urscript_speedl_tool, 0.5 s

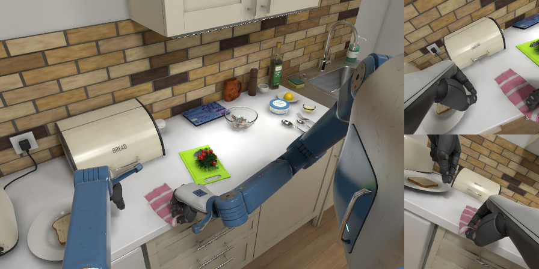R -102 840 689, -39 91 15, -54 -36 76, 0, tips 22 56 175, 23 77 176, 10 62 95, -14 59 84, -30 58 77. L -283 745 668, 19 97 13, 58 0 -82, 0, tips 20 -57 175, 25 -75 178, 9 -62 97, -14 -59 86, -30 -57 78. Camera 1765, -1 58 82, 100 2 0

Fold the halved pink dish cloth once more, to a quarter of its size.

speedl(in_tool([0.002, 0.001, -0.010, -0.03, 0.00, -0.01]), a=5) # right
rq_move(255) # right
set_thumb([0.001, 0.007, -0.002]) # right
set_index([0.001, -0.007, -0.003]) # right
set_middle([0.000, 0.000, -0.004]) # right
set_ring([-0.002, 0.001, -0.004]) # right
set_little([0.000, 0.000, -0.003]) # right
speedl(in_tool([0.000, 0.001, 0.000, 0.00, 0.00, 0.00]), a=5) # left
rq_move(255) # left
set_thumb([0.000, 0.000, 0.000]) # left
set_index([0.000, 0.000, 0.000]) # left
set_middle([0.000, 0.000, 0.000]) # left
set_ring([0.000, 0.000, 0.000]) # left
set_little([0.000, 0.000, 0.000]) # left
